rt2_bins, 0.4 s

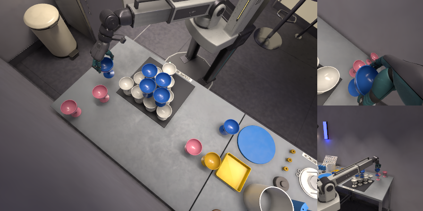R 805 59 228, 1 1 -100, 94 35 1, 82, tips 15 0 122, 24 98 121, 6 96 123, -8 28 65, -17 31 57. Base. Camera 859 621 981, -22 -27 -94, -85 52 5

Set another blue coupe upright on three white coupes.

0 80 179 142 130 128 159 70 128 128 128 128 128 128 128 128 128 127 129 127 128 128 128 128 128 128
